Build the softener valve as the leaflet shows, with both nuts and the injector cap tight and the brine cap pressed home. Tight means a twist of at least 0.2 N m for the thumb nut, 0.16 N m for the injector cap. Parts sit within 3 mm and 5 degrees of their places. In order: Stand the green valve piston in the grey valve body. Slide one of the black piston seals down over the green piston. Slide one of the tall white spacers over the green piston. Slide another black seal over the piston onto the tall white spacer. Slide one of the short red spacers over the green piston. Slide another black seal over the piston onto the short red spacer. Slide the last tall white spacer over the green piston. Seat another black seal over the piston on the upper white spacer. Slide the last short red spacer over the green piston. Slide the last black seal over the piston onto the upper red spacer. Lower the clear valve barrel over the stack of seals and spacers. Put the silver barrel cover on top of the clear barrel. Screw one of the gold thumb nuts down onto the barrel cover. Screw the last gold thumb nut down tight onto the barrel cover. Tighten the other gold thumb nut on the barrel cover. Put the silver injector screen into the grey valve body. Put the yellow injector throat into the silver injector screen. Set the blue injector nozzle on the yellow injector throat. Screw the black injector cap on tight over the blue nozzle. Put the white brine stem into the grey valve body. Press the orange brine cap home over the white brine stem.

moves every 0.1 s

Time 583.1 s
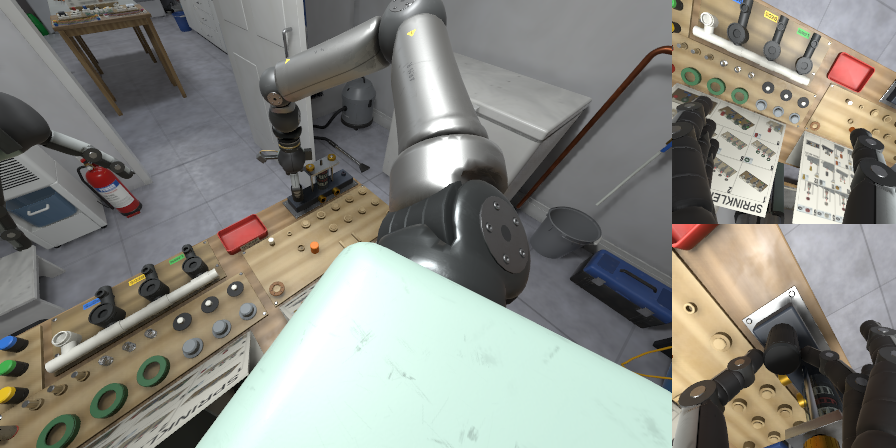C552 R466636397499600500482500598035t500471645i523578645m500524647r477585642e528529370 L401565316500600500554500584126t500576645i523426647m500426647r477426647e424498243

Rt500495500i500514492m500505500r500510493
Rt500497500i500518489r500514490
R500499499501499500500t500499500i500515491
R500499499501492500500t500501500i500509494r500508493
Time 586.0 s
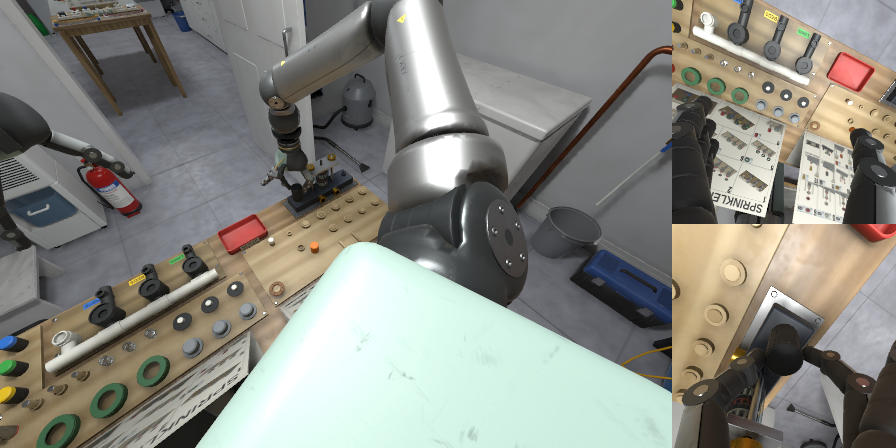C552 R466636397500600500404500529033t500474645i523602630m500525647r477602629e524522368 L401565316500600500554500584126t500576645i523426647m500426647r477426647e424498243

Rt500516495i500497503m500477491r500496504
Rt500523492i500494505m500469486r500494505
Ri500493505r500493506
Rt500523491i500493505m500470486r500494505
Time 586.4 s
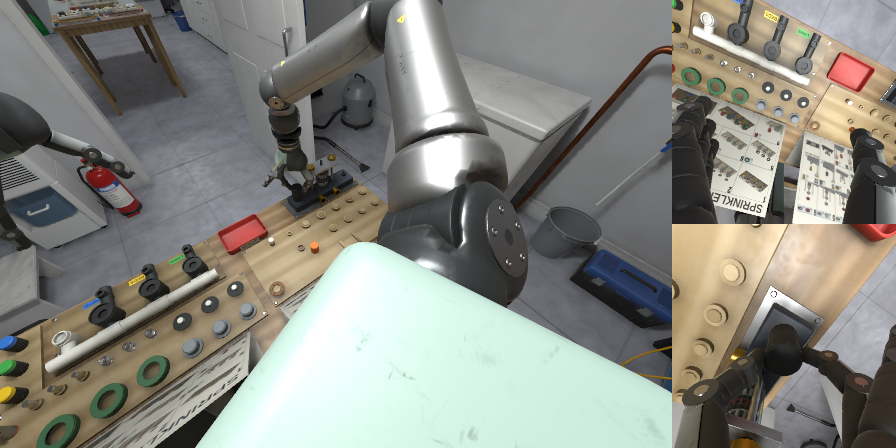C552 R466636397500600500404500529029t500475645i523596635m500522646r477598634e524522368 L401565316500600500554500584126t500576645i523426647m500426647r477426647e424498243

R500498498500503500500i500493505r500494505
R500498498500508500500i500493504r500493505
R500498499500513500500t500522492i500493504
R500498499500519500500
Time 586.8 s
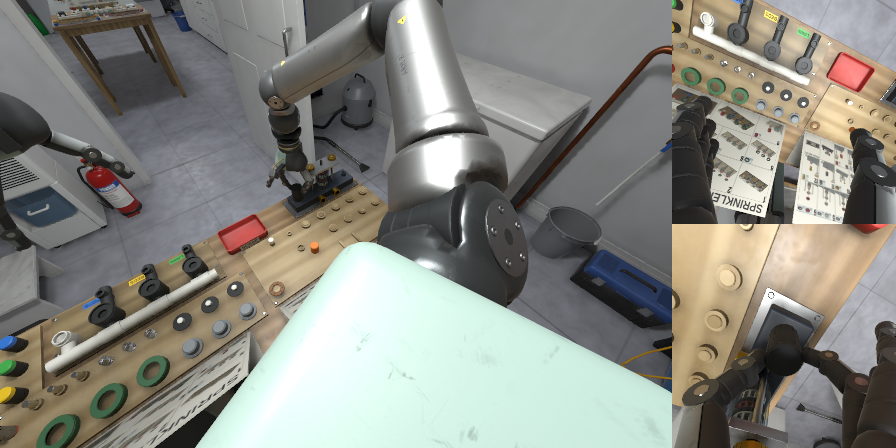C552 R466636396500600500408500539029t500475645i523587641m500522646r477590639e524523368 L401565316500600500554500584126t500576645i523426647m500426647r477426647e424498243

R500497499501521500500i500494503r500497502
R500497499501517500500
R499498499500510500500i500494503r500497501
hold
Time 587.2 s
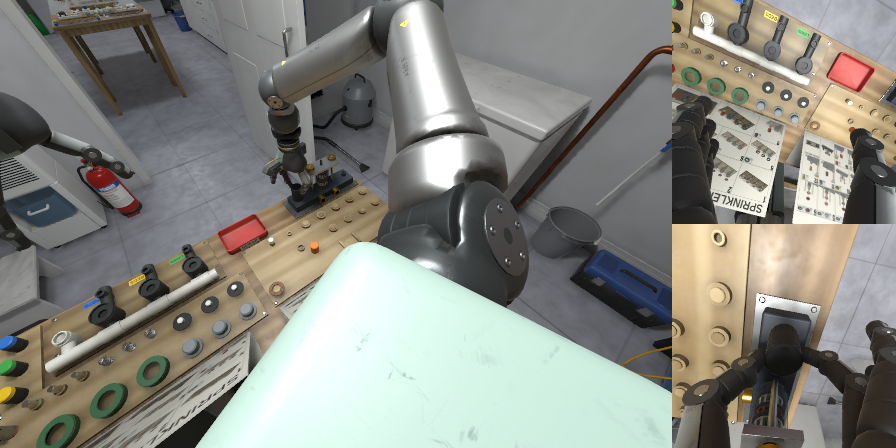C552 R466636397500600500420500561029t500475645i523581644m500522646r477587641e525525368 L401565316500600500554500584126t500576645i523426647m500426647r477426647e424498243

hold
R500498499500504500500i500498501m500470487r500495503
R500498499500507500500r500493503
R500497499500508500500
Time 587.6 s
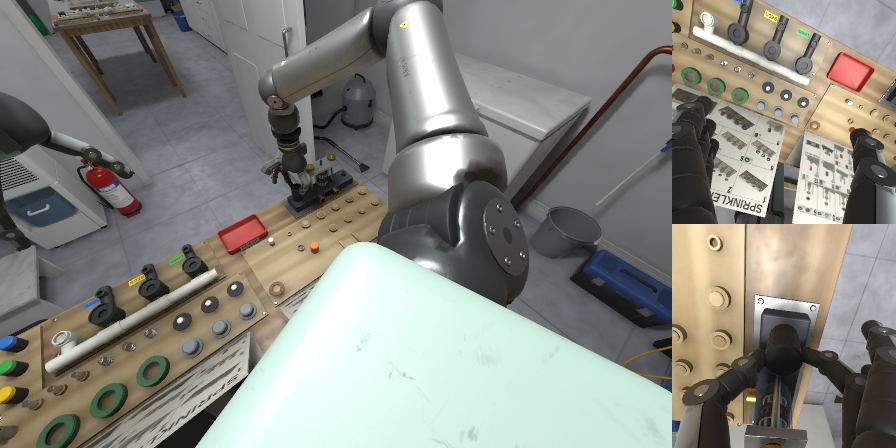C552 R466636397500600500424500565029t500475645i523579645m500522646r477583643e525525368 L401565316500600500554500584126t500576645i523426647m500426647r477426647e424498243

R500497498500507500500
R500498498501505500500r500498501
hold
hold
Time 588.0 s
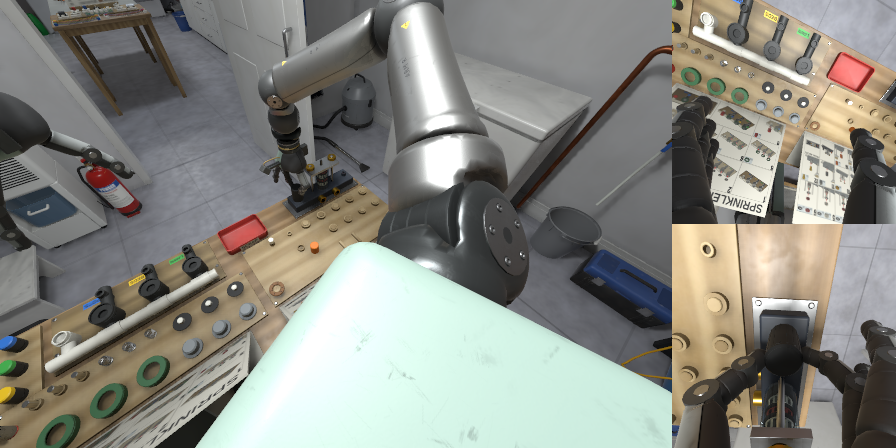C552 R466636396500600500429500570029t500475645i523578645m500522646r477579645e525525368 L401565316500600500554500584126t500576645i523426647m500426647r477426647e424498243

hold
R499497499500505500500
R499498499500511500500
R500498499500518501500
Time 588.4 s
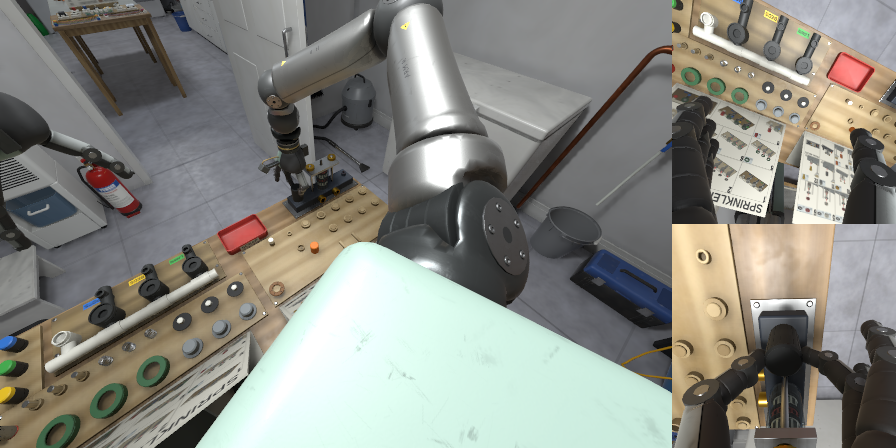C552 R466636396500600500434500575029t500475645i523578645m500522646r477578645e525526369 L401565316500600500554500584126t500576645i523426647m500426647r477426647e424498243

R500498499500522501500
R499498499500519500500
R499498499500514500500
R499498499500509500500
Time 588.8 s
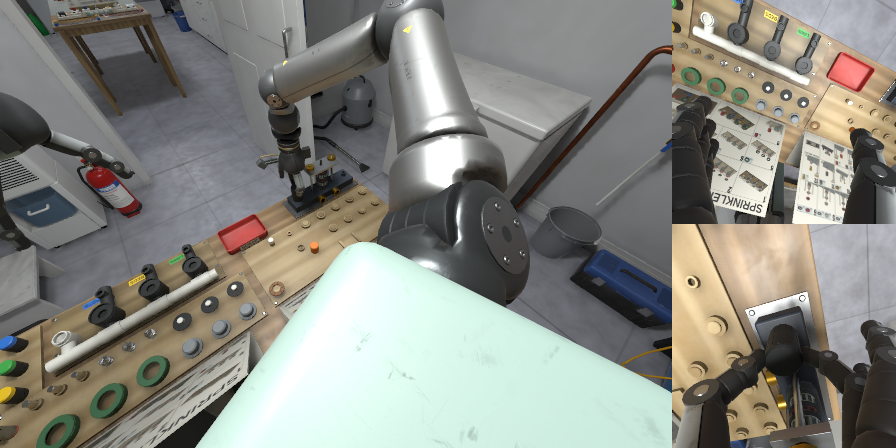C552 R466636397500600500457500590029t500475645i523578645m500522646r477578645e526527369 L401565316500600500554500584126t500576645i523426647m500426647r477426647e424498243

hold
hold
R499498499500504500500
R499498499500508500500
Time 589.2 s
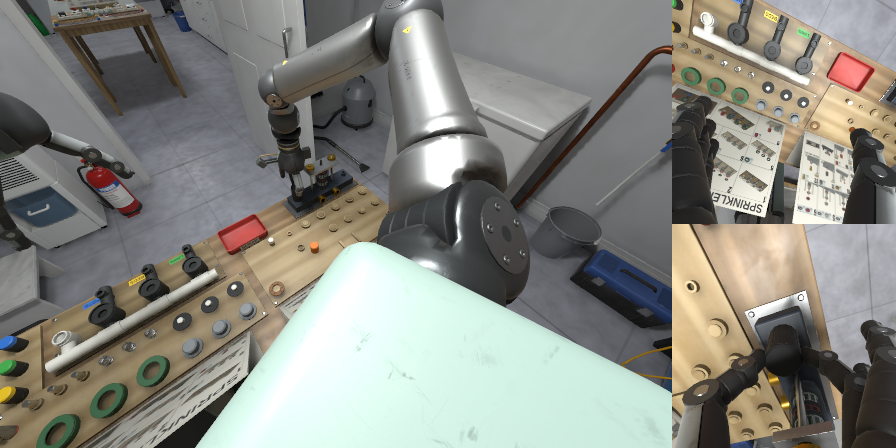C552 R466636397500600500461500592028t500475645i523578645m500522646r477578645e526527369 L401565316500600500554500584126t500576645i523426647m500426647r477426647e424498243

R500498499501509500500
R500498499501508500500
R500498499500506500500
hold
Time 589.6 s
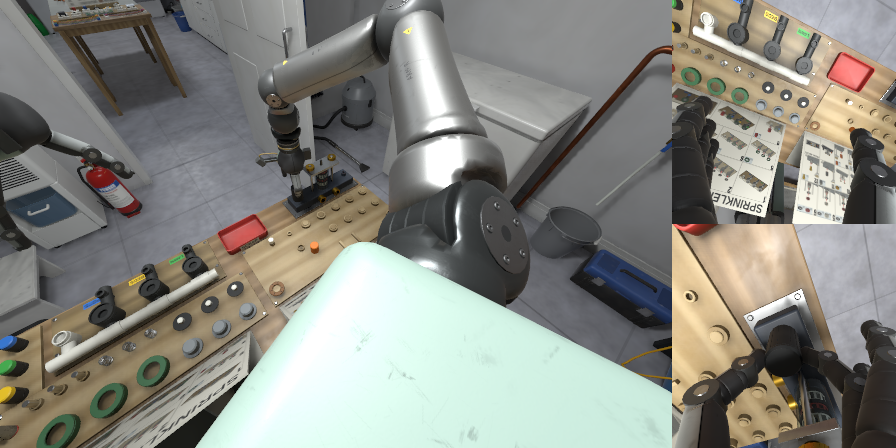C552 R466636397500600500469500595028t500475645i523578645m500522646r477578645e526528369 L401565316500600500554500584126t500576645i523426647m500426647r477426647e424498243

hold
Rt500517494m500477491
Rt500506499m500492498
Rt500499500m500500501
Rm500501500
Rt500499500
Rm500501499
Rt500498499m500503499
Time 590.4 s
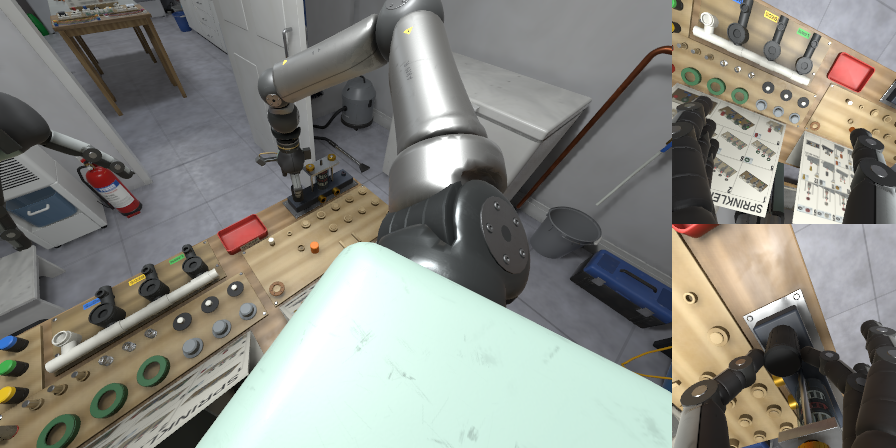C552 R466636397500600500470500595033t500473645i523578645m500523646r477578645e526528369 L401565316500600500554500584126t500576645i523426647m500426647r477426647e424498243

Rt500495499i500508496m500506500r500508496
Ri500514492r500514492
Ri500514492r500514492
Rt500499500i500513491r500513491
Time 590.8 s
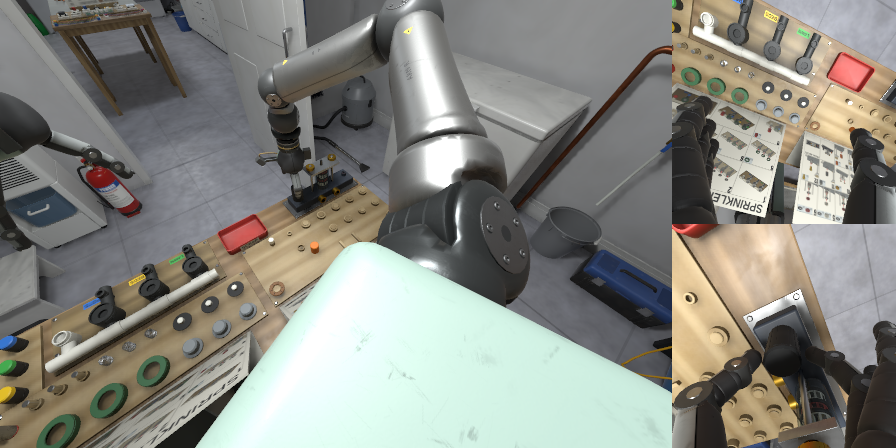C552 R466636397500600500470500595042t500468644i523589639m500529646r477589639e526528369 L401565316500600500554500584126t500576645i523426647m500426647r477426647e424498243

Ri500512491r500511492
R501497499500499500500i500510492r500509493
R501491499500495500500r500506496
R500485498500491500500r500504497
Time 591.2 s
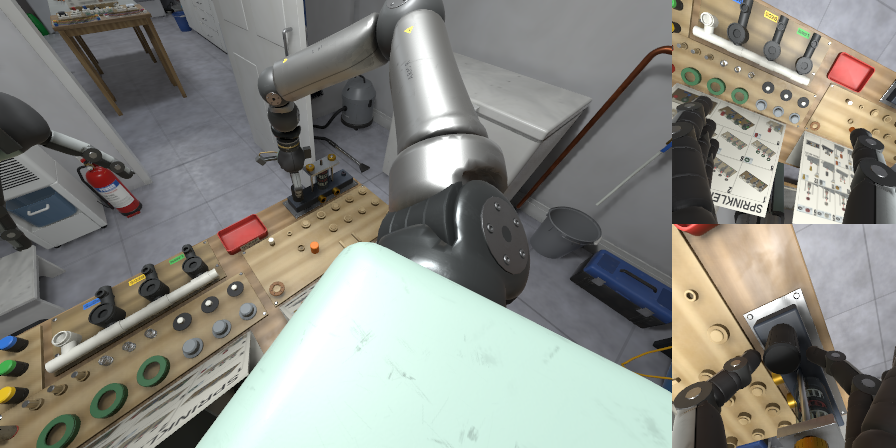C552 R466635397500600500467500594043t500468644i523601631m500529646r477600631e527527369 L401565316500600500554500584126t500576645i523426647m500426647r477426647e424498243

R499482495500486500500r500503498
R497481492500483500500i500501499
R496487490501482500500
R496494488500481500500e497498499
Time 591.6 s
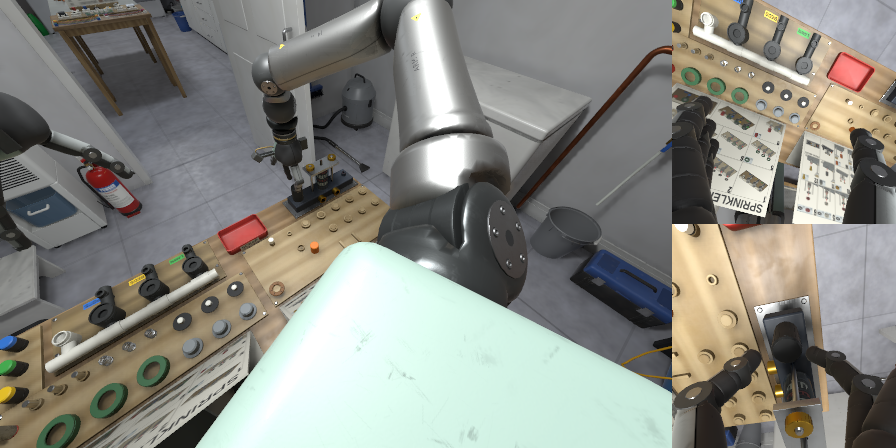C552 R465628394500600500446500584043t500468644i523602629m500529646r477603629e527523368 L401565316500600500554500584126t500576645i523426647m500426647r477426647e424498243

R496497486500481500500
R496499485500482500500
R495498485500482500500
R495498484500482500500
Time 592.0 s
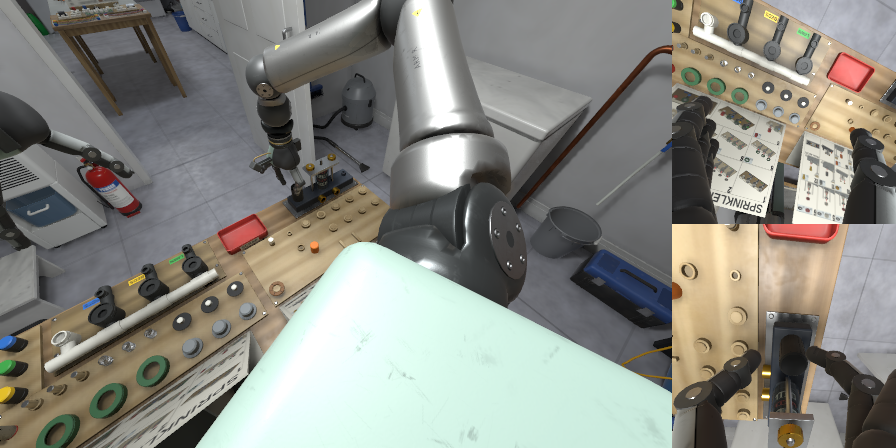C552 R463627389500600500424500565043t500468644i523602629m500529646r477603629e527521367 L401565316500600500554500584126t500576645i523426647m500426647r477426647e425498243

R495498484500482500500
R496499484500482500500
R495499484500481500500
R495498485500481500500
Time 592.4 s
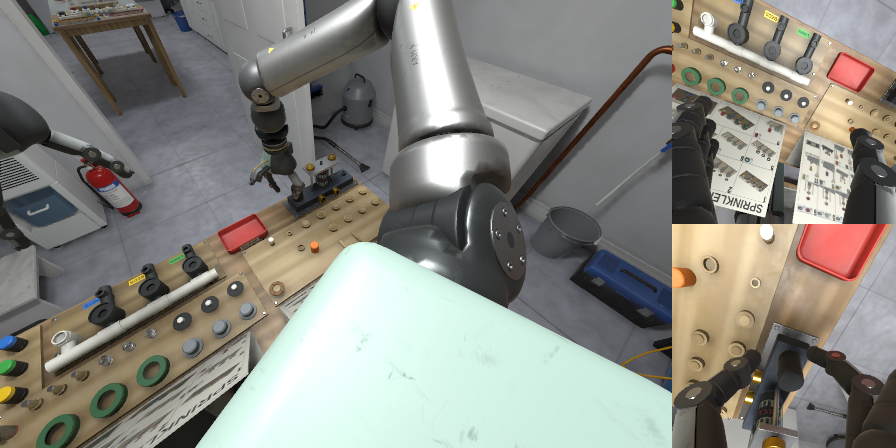C552 R460627382500600500409500541043t500468644i523602629m500529646r477603629e525519366 L401565316500600500554500584126t500576645i523426647m500426647r477426647e425498243

R495499485500482500500
R495500484500482500500
R496501484500482500500
R496502485500482500500
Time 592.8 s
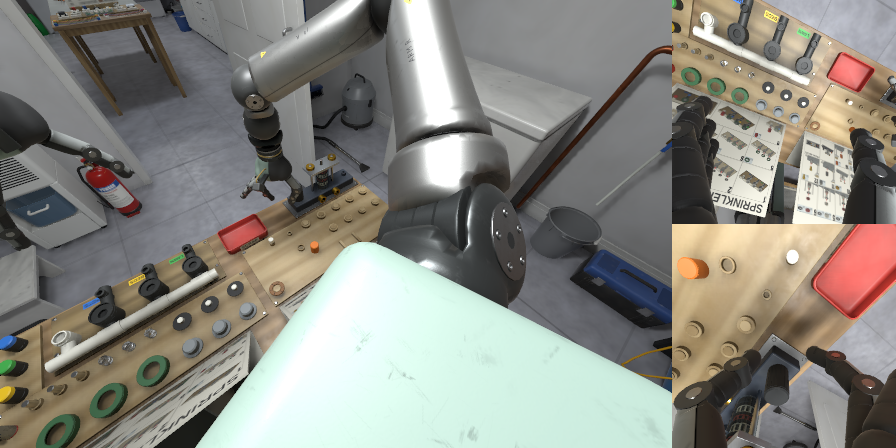C552 R458628376500600500401500515043t500468644i523602629m500529646r477603629e522517365 L401565316500600500554500584126t500576645i523426647m500426647r477426647e425498243

R496503486500481500500
R496503486500482500500
R496503486500482500500
R495503486500482500500
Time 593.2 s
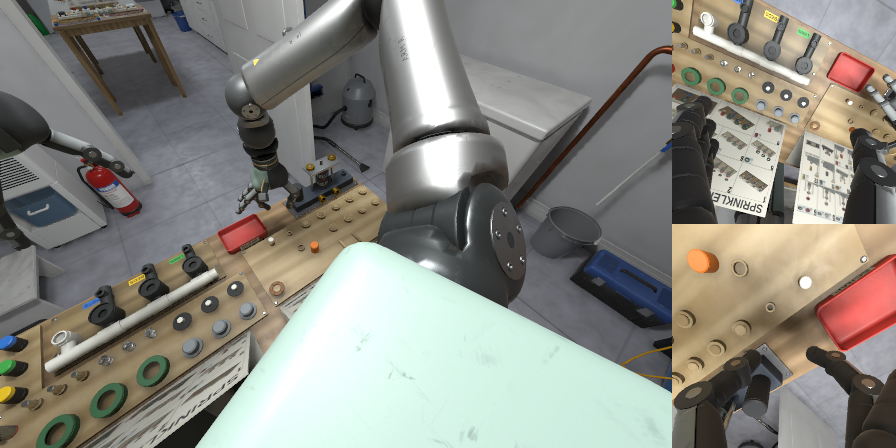C552 R456629370500600500401500486043t500468644i523602629m500529646r477603629e519515365 L401565316500600500554500584126t500576645i523426647m500426647r477426647e425498243

R496504485500481500500
R496504486500482500500
R496504486500482501500
R496504486500482500500
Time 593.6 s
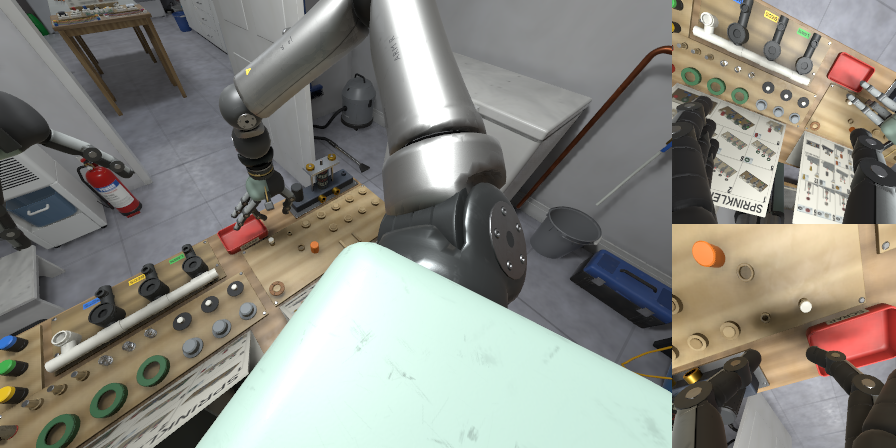C552 R454631365500600500407500462043t500468644i523602629m500529646r477603629e515514364 L401565316500600500554500584126t500576645i523426647m500426647r477426647e425498243

R495504487500482500500
R494504487500481500500
R495504486500481500500
R496505487500482500500
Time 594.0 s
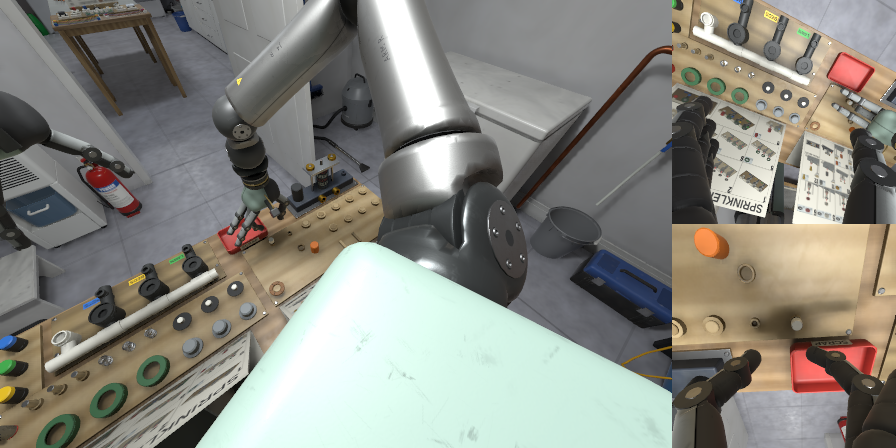C552 R452634359500600500424500435043t500468644i523602629m500529646r477603629e510513362 L401565316500600500554500584126t500576645i523426647m500426647r477426647e425498243

R497506488500482500500
R497507490500482501500
R498512492500482501500
R499516494500482500500
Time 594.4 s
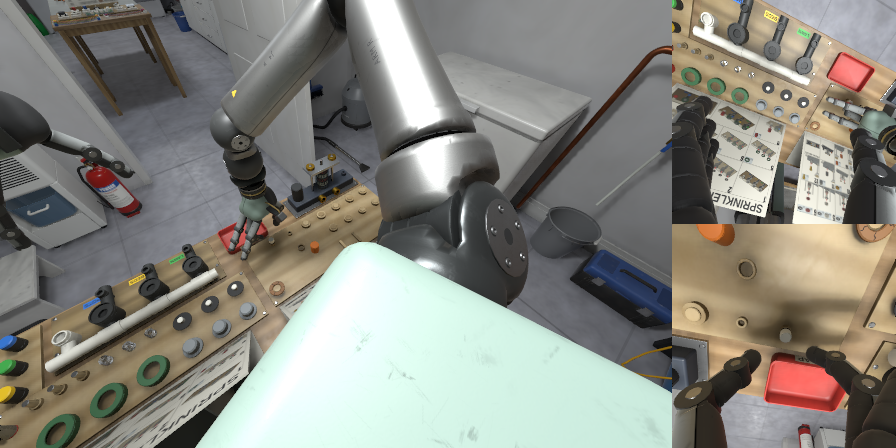C552 R450638355500600500445500417043t500468644i523602629m500529646r477603629e506514362 L401565316500600500554500584126t500576645i523426647m500426647r477426647e425498244

R499515497500486500500e491512504
R499510498500491500500
R501505499e499508503
hold
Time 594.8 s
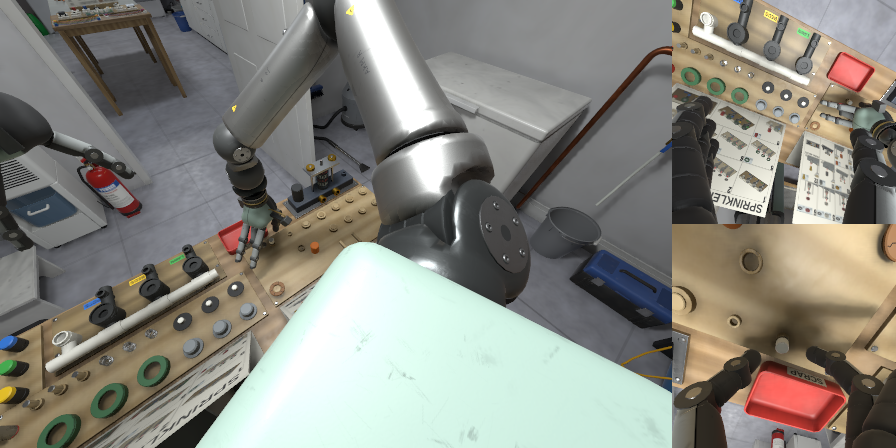C552 R450644355500600500458500409043t500468644i523602629m500529646r477603629e503518363 L401566316500600500554500584126t500576645i523426647m500426647r477426647e425498243

hold
R500498498
Rt500501500m500499500
R500502499t500504500m500495500
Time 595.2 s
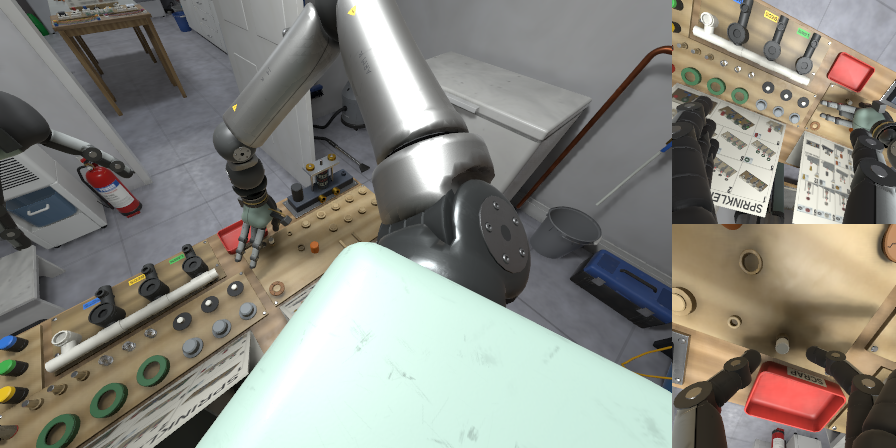C552 R450643355500600500458500409043t500469644i523602629m500529646r477603629e504518363 L401565316500600500554500584126t500576645i523426647m500426647r477426647e425498243

R500506499t500508500m500492500
R500509499t500510500m500496500
R500510498t500504500m500496500
R500508498t500504500m500496500
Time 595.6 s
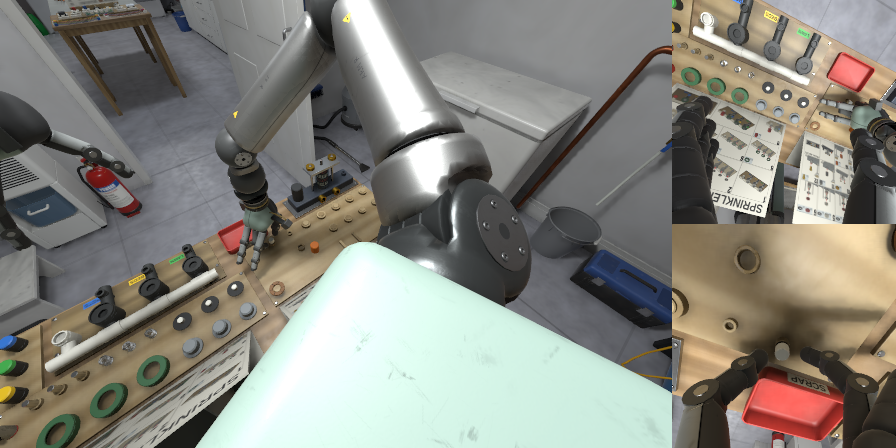C552 R450647355500600500458500409029t500476644i523602629m500523646r477603629e502520363 L401565316500600500554500584126t500576645i523426647m500426647r477426647e425498243

R500505499t500501500m500497500
Rt500504499i500497503m500493498r500497502
Rt500501500i500501500m500499500r500499500
Rt500501500i500500501m500497500
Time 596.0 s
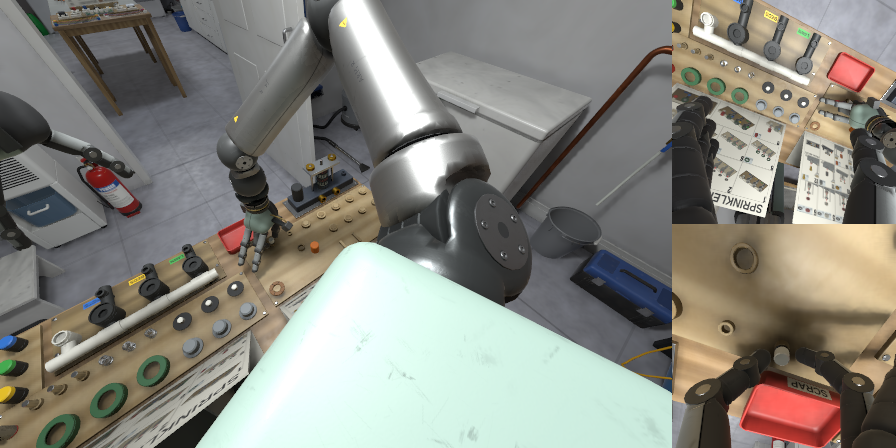C552 R450649355500600500458500409022t500478644i523602630m500518645r477600631e501521363 L401565316500600500554500584126t500576645i523426647m500426647r477426647e425498243

Rt500504499i500496503m500494499r500497502
Rt500501501i500500499m500499501r500502499
R501499499t500503501i500501499m500497501
R501499500t500503501m500498501
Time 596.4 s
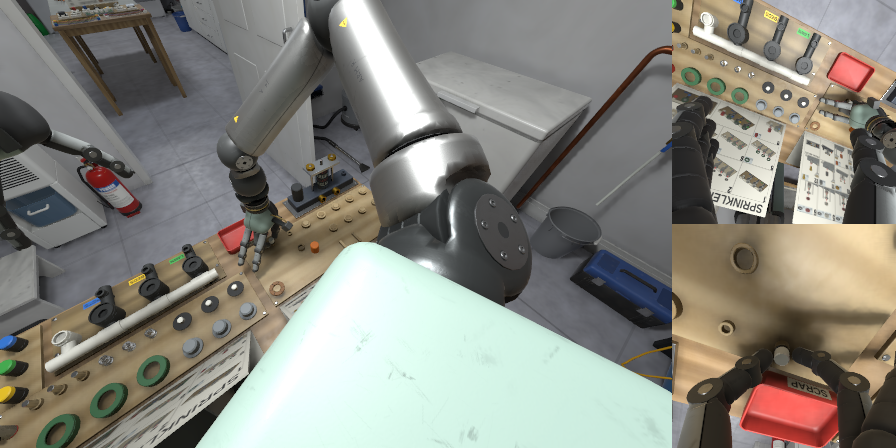C552 R450649355500600500458500409018t500480645i523601630m500516646r477602629e501521363 L401565316500600500554500584126t500576645i523426647m500426647r477426647e425498243

Rt500504500i500502499m500496500
Rt500505500m500495500
Rt500505500
Rt500501500m500498499
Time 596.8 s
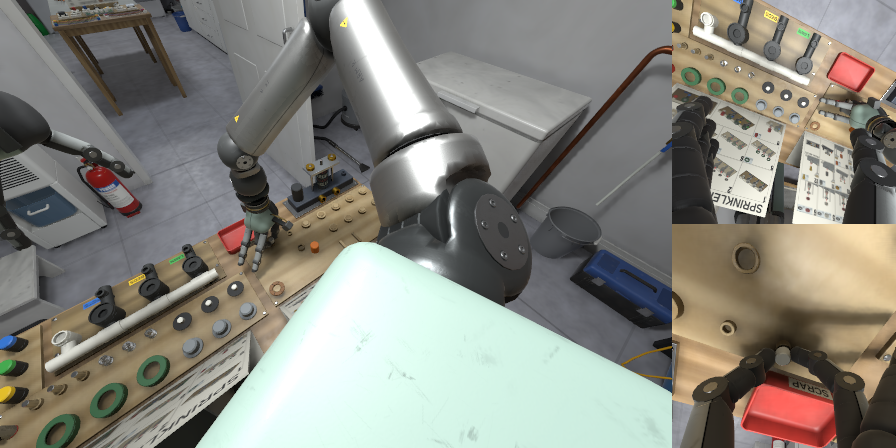C552 R450649355500600500458500409012t500483645i523603629m500513647r477603629e501521363 L401565316500600500554500584126t500576645i523426647m500426647r477426647e425498243

Rt500503498i500498502m500493496r500498502
Rt500505497i500494505m500490495r500494505
R501497499i500492506r500492506
R501494499t500507498i500493506m500491497r500493506
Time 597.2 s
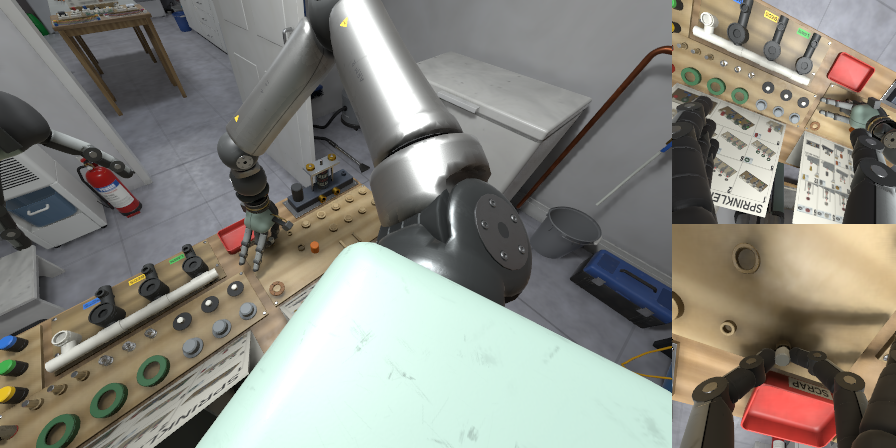C552 R450648355500600500458500409010t500484644i523598633m500512646r477598633e502521363 L401565316500600500554500584126t500576645i523426647m500426647r477426647e425498243

R500491499t500506498i500494505r500494505
R500488499i500493505r500493505
R500487499
R500488499
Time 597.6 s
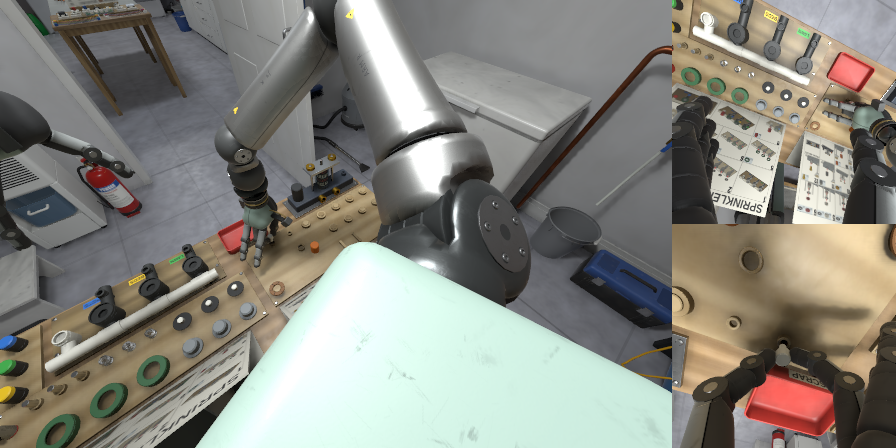C552 R450644355500600500458500409010t500484644i523590639m500512646r477590639e503519363 L401565316500600500554500584126t500576645i523426647m500426647r477426647e425498243

R500491499i500495503r500495503
R500494499i500495503r500495503
R500496499
hold
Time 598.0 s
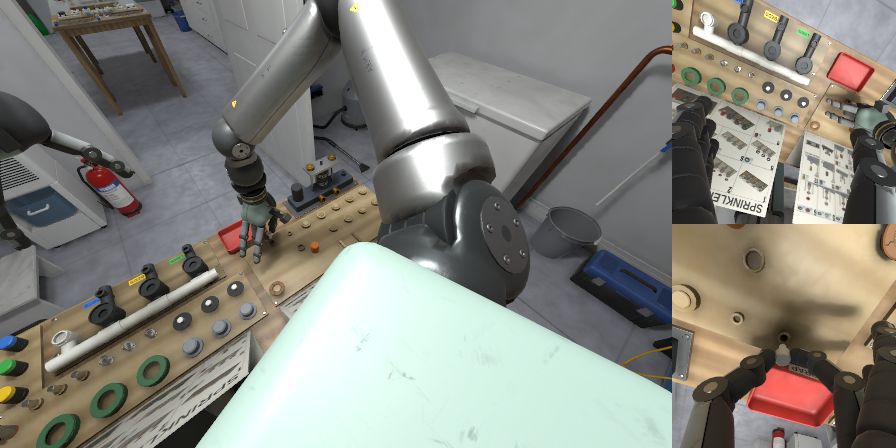C552 R450642355500600500458500409010t500484644i523585642m500512646r477585642e504517363 L401565316500600500554500584126t500576645i523426647m500426647r477426647e425498243

Ri500497501r500497501
hold
R501498500500499500500
R505492504500497500500i500496502r500496502
R509484509500495500500
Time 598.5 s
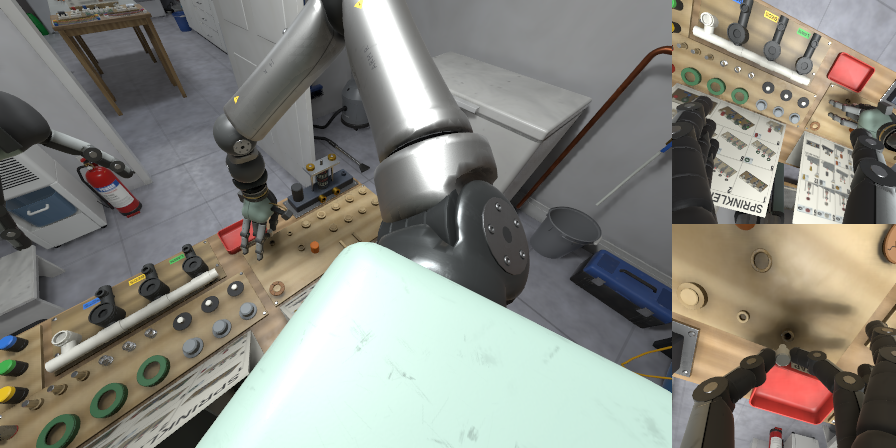C552 R451639357500600499461500408010t500484644i523581644m500512646r477581644e506516363 L401565316500600500554500584126t500576645i523426647m500426647r477426647e425498243

R512477514500492500500
R514472518500490500500
R516470519501490500500
R516469518501490500500
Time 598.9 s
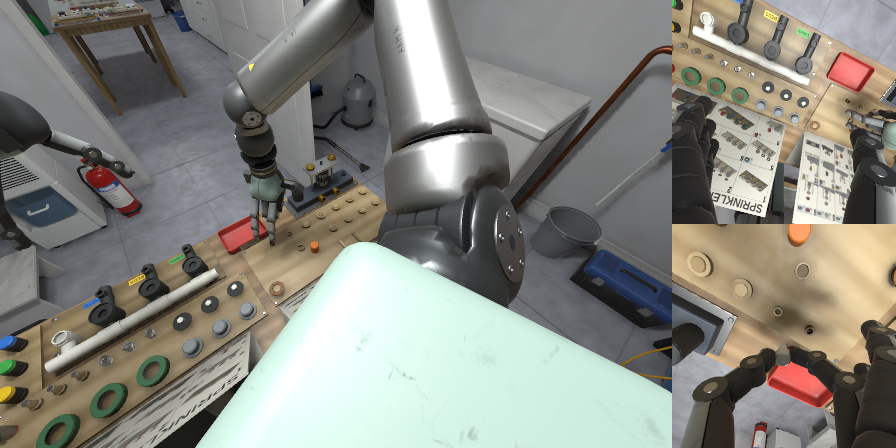C552 R457628365499600500475500403010t500484644i523578645m500512646r477578645e517510362 L401565316500600500554500584126t500576645i523426647m500426647r477426647e425498243

R516469518500489500500
R516470519500489499500
R517472520500490499500
R518474521500490500500
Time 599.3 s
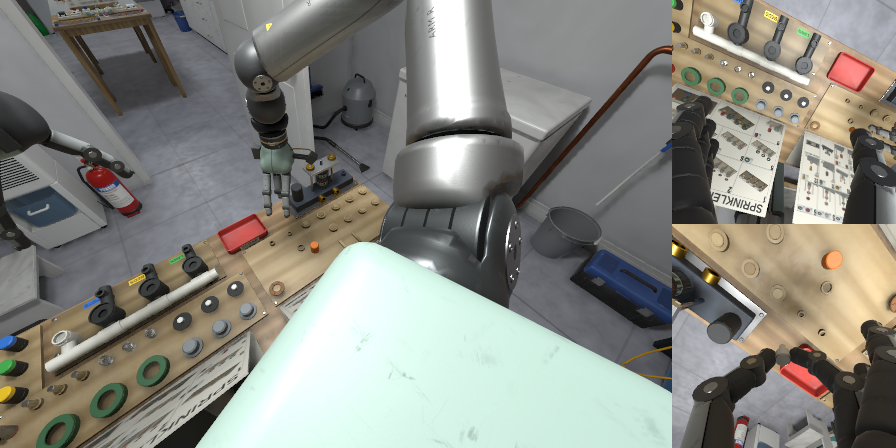C552 R464616373500600499489499401010t500484644i523578645m500512646r477578645e527504359 L401565316500600500554500584126t500576645i523426647m500426647r477426647e425498243

R520480523501488500500
R521487527501486500500
R523493528500486499500
R524496529500487499500
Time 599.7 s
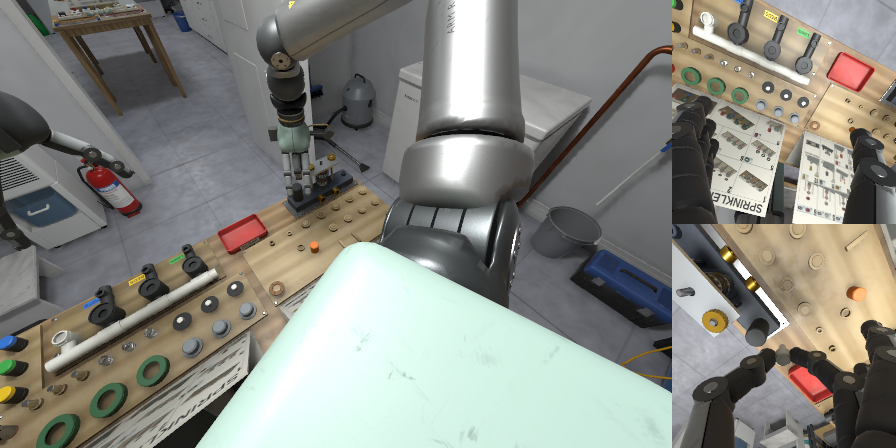C552 R474610387500600499511499401010t500484644i523578645m500512646r477578645e535502357 L401565316500600500554500584126t500576645i523426647m500426647r477426647e424498243

R524498529501487500500
R524498529501486500500
R524498529501486499500
R524497528501487500500
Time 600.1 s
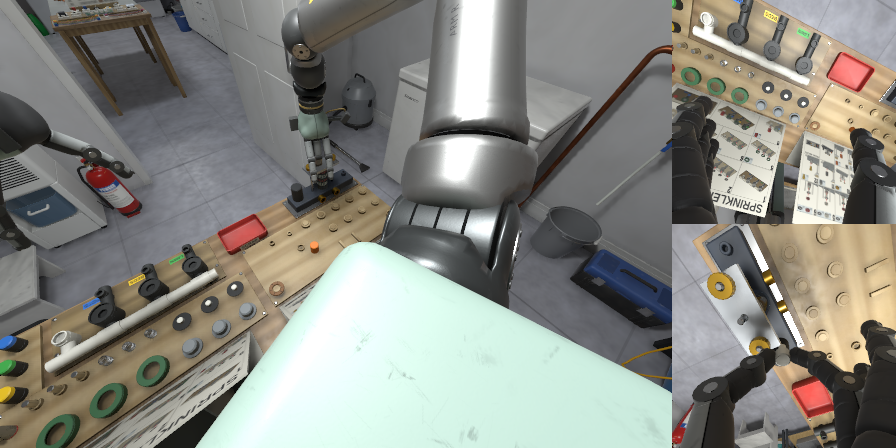C552 R484610400500600500532500405010t500484644i523578645m500512646r477578645e538503357 L401565316500600500554500584126t500576645i523426647m500426647r477426647e424498243

R524498528500487500500
R524499529500486500500
R524499529501486500500
R524499529501486500500
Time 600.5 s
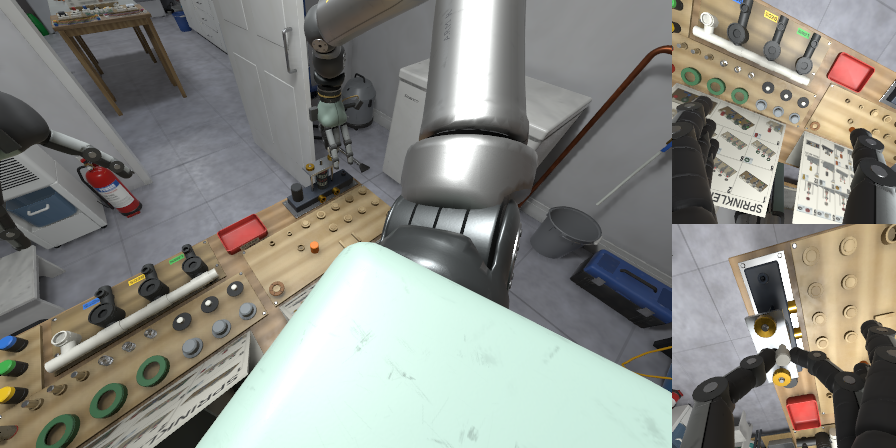C552 R495610414500600499551500414010t500484644i523578645m500512646r477578645e538503357 L401565316500600500554500584126t500576645i523426647m500426647r477426647e424498243

R524499529501486500500
R523501527501487499500
R518512521501490500500
R512525514500494500500
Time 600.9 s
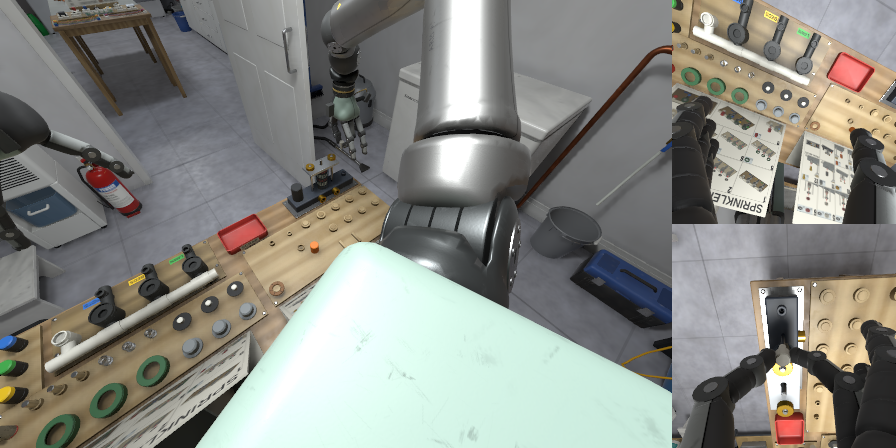C552 R503612424500600500564500423010t500484644i523578645m500512646r477578645e536506359 L401565316500600500554500584126t500576645i523426647m500426647r477426647e424498243

R507534506500497500500
R502536500
R501537498
R501535498
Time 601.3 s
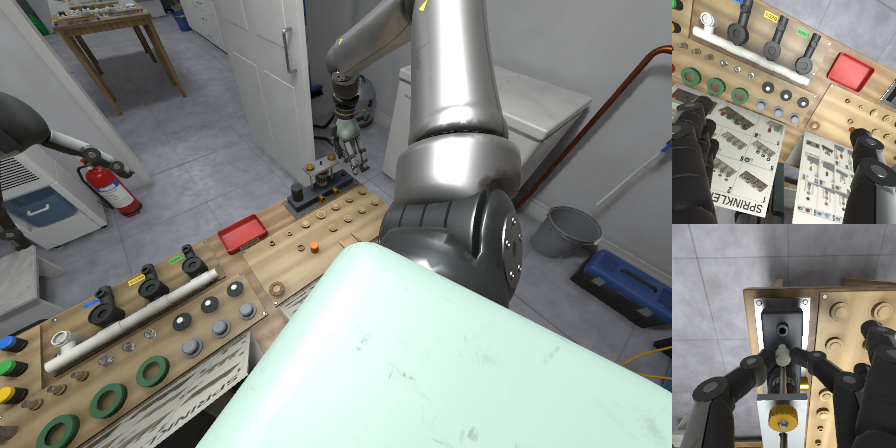C552 R505631426500600499566499425010t500484644i523578645m500512646r477578645e534515364 L401565316500600500554500584126t500576645i523426647m500426647r477426647e424498243

R501526498
R501517498
R500507498
R501501498
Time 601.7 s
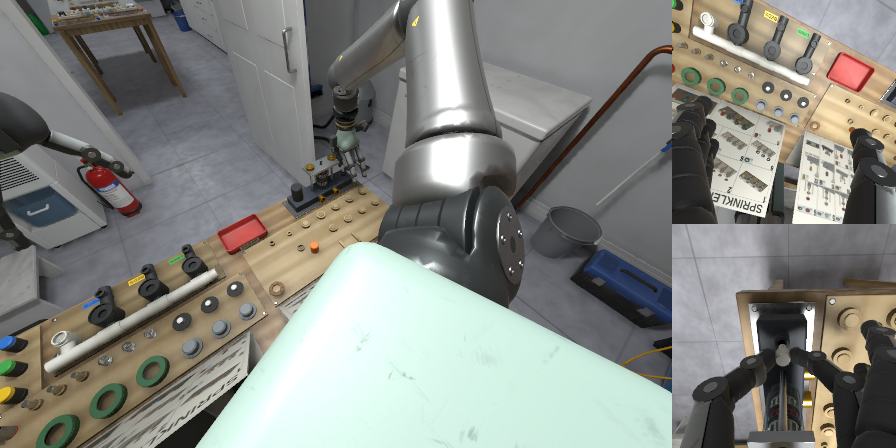C552 R505637426500600499566500425010t500484644i523578645m500512646r477578645e533520366 L401565316500600500554500584126t500576645i523426647m500426647r477426647e424498243

hold
hold
hold
R500500499
R500501499
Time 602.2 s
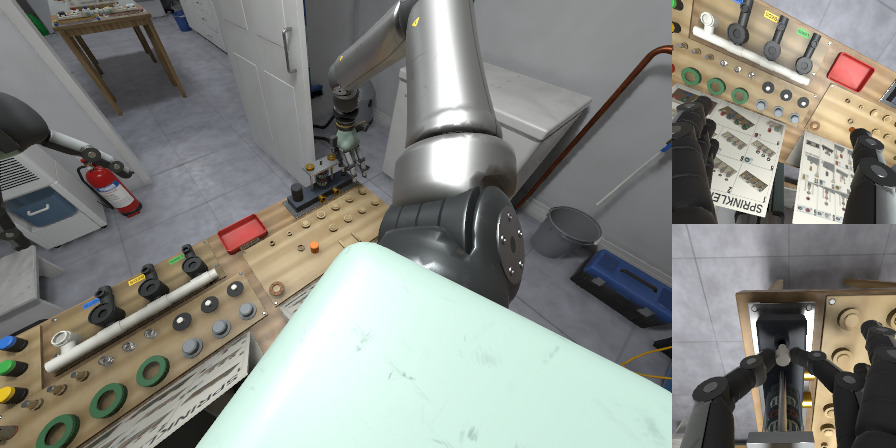C552 R505638426500600500566500425010t500484644i523578645m500512646r477578645e533521367 L401565316500600500554500584126t500576645i523426647m500426647r477426647e424498243

R501501499
R501501499
hold
hold
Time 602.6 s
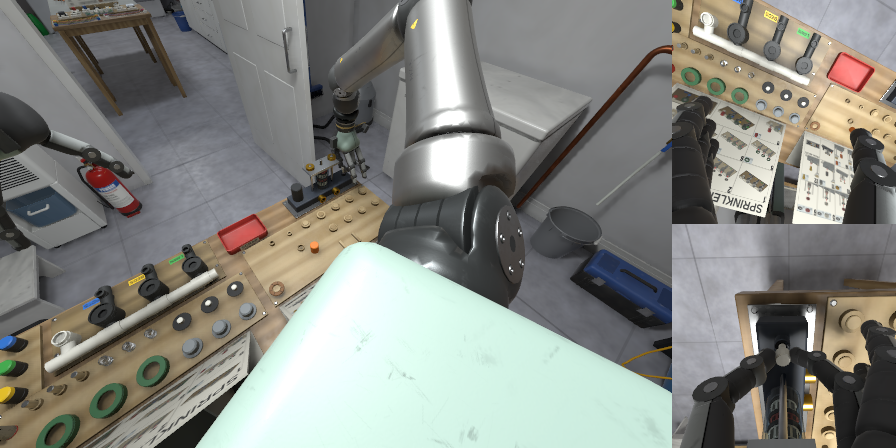C552 R505639426500600500566500425010t500484644i523578645m500512646r477578645e533521367 L401565316500600500554500584126t500576645i523426647m500426647r477426647e424498243

hold
R501499498
R501500498
R500501499
R500501499
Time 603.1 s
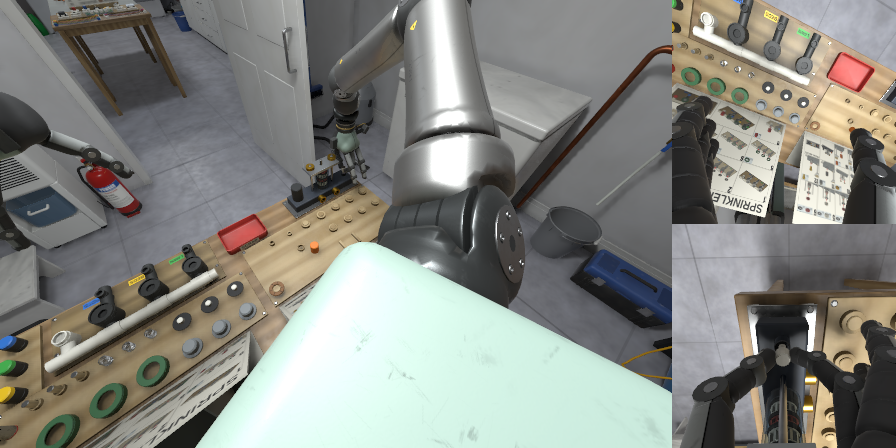C552 R505639426500600500566500425010t500484644i523578645m500512646r477578645e533522367 L401565316500600500554500584126t500576645i523426647m500426647r477426647e424498243

R501501499
R501502499
R500502498
R500502498
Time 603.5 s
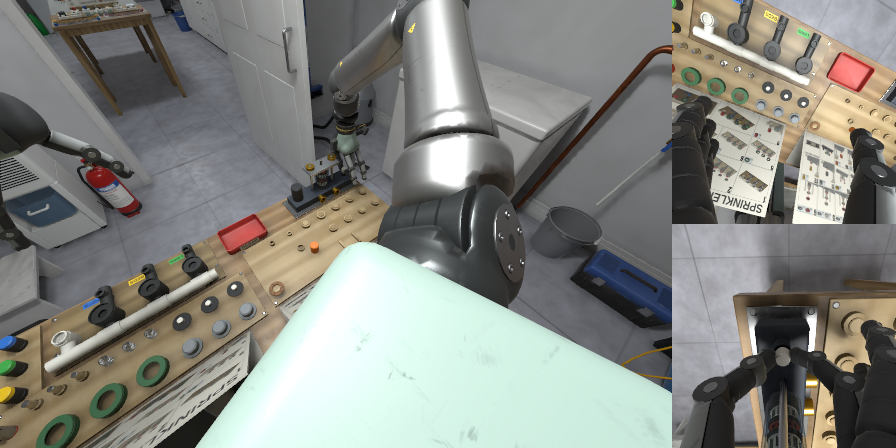C552 R505641426500600500566500425010t500484644i523578645m500512646r477578645e533523367 L401565316500600500554500584126t500576645i523426647m500426647r477426647e424498243

R500502498
R500501498
R500500498
R501500498
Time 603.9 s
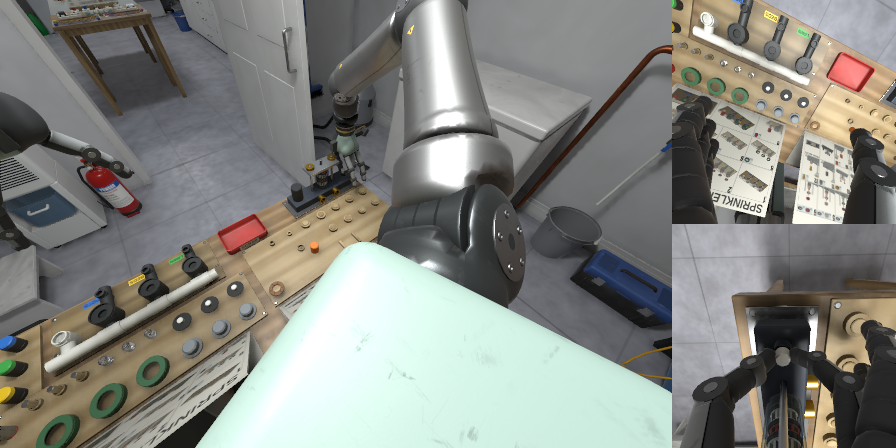C552 R505642426500600500566500425010t500484644i523578645m500512646r477578645e532523368 L401565316500600500554500584126t500576645i523426647m500426647r477426647e424498243

hold
hold
hold
R500500498
hold
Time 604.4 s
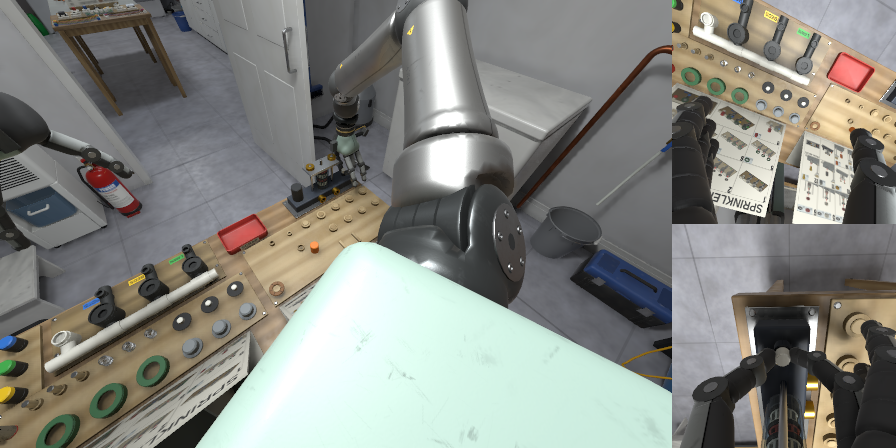C552 R505642426500600500566500425010t500484644i523578645m500512646r477578645e533523368 L401565316500600500554500584126t500576645i523426647m500426647r477426647e424498243

R500501499
hold
hold
hold
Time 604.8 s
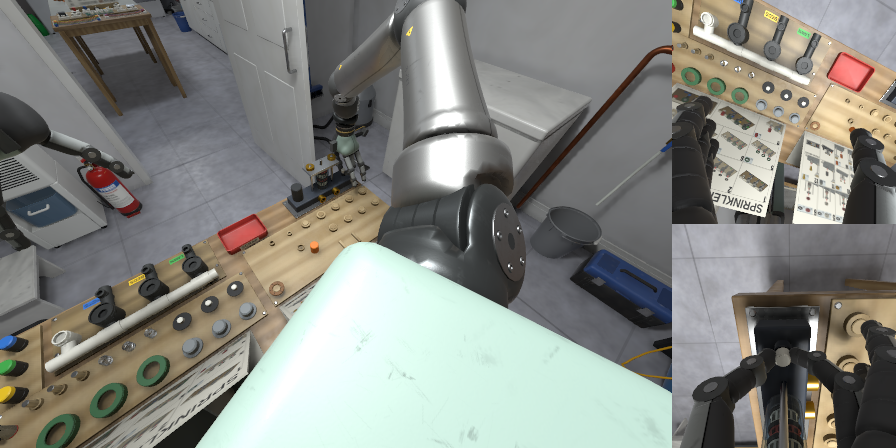C552 R505642426500600500566500425010t500484644i523578645m500512646r477578645e532524368 L401565316500600500554500584126t500576645i523426647m500426647r477426647e424498243

Rt500503499m500495498
Rt500499500m500499500
Rm500501500
Rt500499500
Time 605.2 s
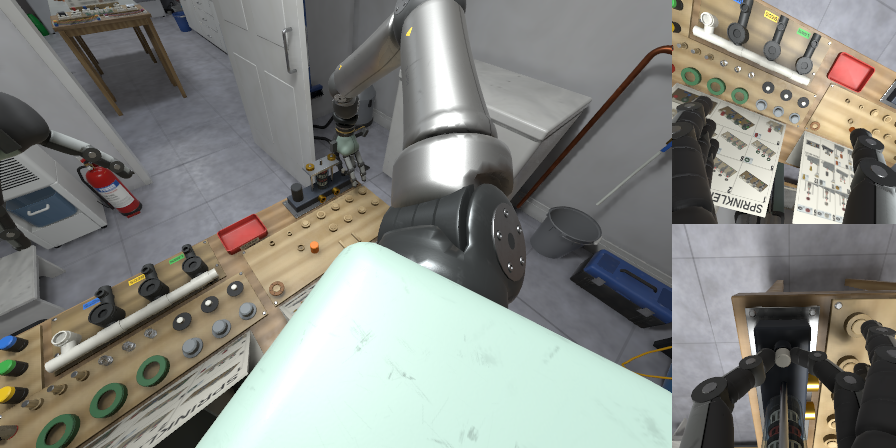C552 R505643426500600500566500425012t500483644i523578645m500513646r477578645e532524368 L401565316500600500554500584126t500576645i523426647m500426647r477426647e424498243

Rt500499500m500501500
Rt500498500m500502500
Rt500494500i500502499m500506500r500502499
Rt500490500i500513493m500512500r500513493
